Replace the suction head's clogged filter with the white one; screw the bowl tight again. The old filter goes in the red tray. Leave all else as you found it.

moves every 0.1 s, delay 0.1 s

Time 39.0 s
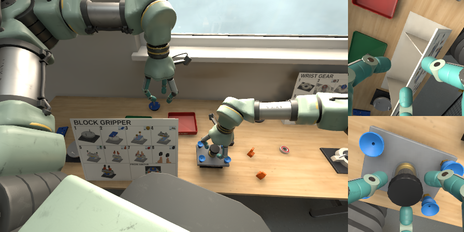C549 R550638324500600500595500468052t500466647i529517647m471517646e606550292 L494580345500600500579500438044t500530647i525485646m474485646e425522335 E521549

R500499499500566499500
R501499499500567500500
R501499498500567500500
R501499498500567500500
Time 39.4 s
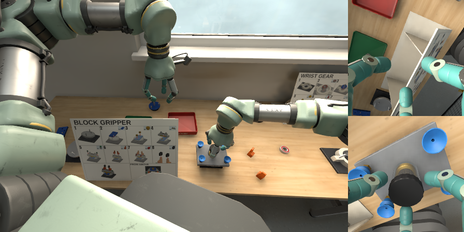C549 R550638325500600500552500414052t500466647i529517647m471517646e608556291 L494580345500600500579500438044t500530647i525485646m474485646e425522335 E521549

R500499498500566500500
R500499499500566500500
R500498499500567500500
R500499499500567499500
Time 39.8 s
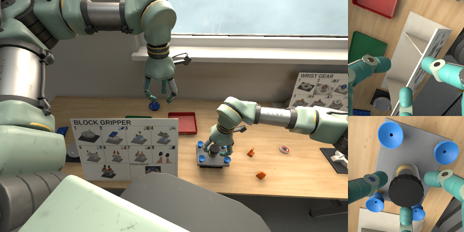C549 R550638324500600500464500407052t500466647i529517647m471517646e609562289 L494580345500600500579500438044t500530647i525485646m474485646e425522335 E521549

R500499498500567499500
R500499498500566499500
R500499499500566500500
R501499499500566500500
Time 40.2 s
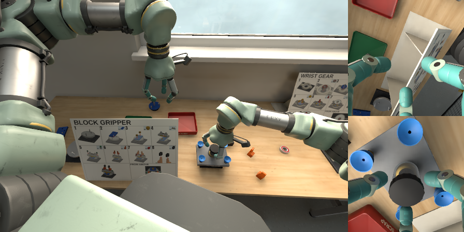C549 R550638325500600500412500453052t500466647i529517647m471517646e609569288 L494580345500600500579500438044t500530647i525485646m474485646e425522335 E521549

R501499499500567500500
R501499498500567500500
R500499498500567500500
R500499498500566500500
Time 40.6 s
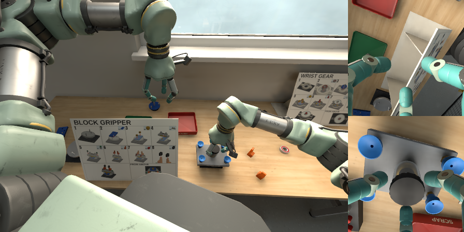C549 R550638325500600499409500541052t500466647i529517647m471517646e609577286 L494580345500600500579500438044t500530647i525485646m474485646e425522335 E521549

R500499499500554499500e493523495
R500499499500533499500
hold
hold
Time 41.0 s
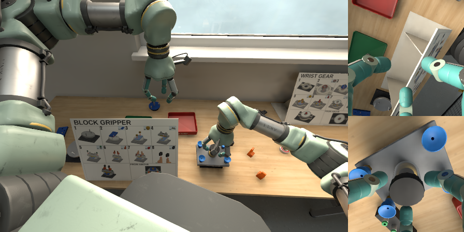C549 R550638324500600499454501589052t500466647i529517647m471517646e607585284 L494580345500600500579500438044t500530647i525485646m474485646e425522335 E521549

hold
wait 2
Rt500505500i496498500m504497500
R500499498501499500500
Rt500505500i496498500
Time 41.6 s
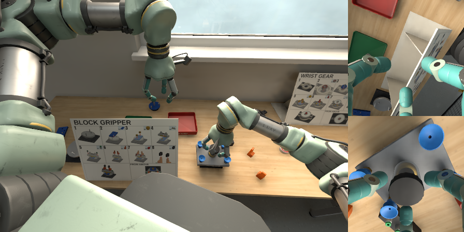C549 R550638325500600499456501590051t500467647i529517647m471517646e607585284 L494580345500600500579500438044t500530647i525485646m474485646e425522335 E521549

R501499498500498500500t500505500i496498500m504498500
R501499499500498500500t500505500i496498500m504498500
R501499499500493500500t500499500i500499500m504498500
R500499499500475500500t500507498i492495497m508495497
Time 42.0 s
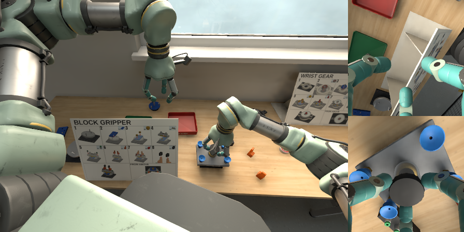C549 R550638324500600500454500589041t500472647i525515647m475514647e607585284 L494580345500600500579500438044t500530647i525485646m474485646e425522335 E521549

R500499499500455500500t500519491i477486488m522487488
R500498499500440501500t500525489i471483484m528485484
R501498499500435501500t500523489i473483484
R500497499500433501500m527487485
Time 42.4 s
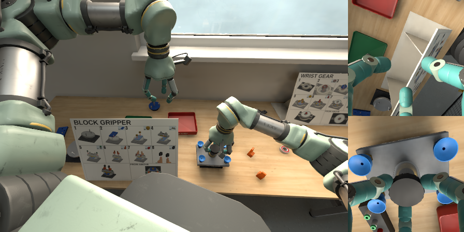C549 R550638324500600500421501561037t500474646i523515646m477512646e608581285 L494580345500600500579500438044t500530647i525485646m474485646e425522335 E521549

R500497499501433500500t500523489i472481483m529486484
R500497498501433500500t500526487i469479480m532484480
R500498498500433500500t500529485i466477476m535482477
R500498498500433500500t500530484i465477474m536481475
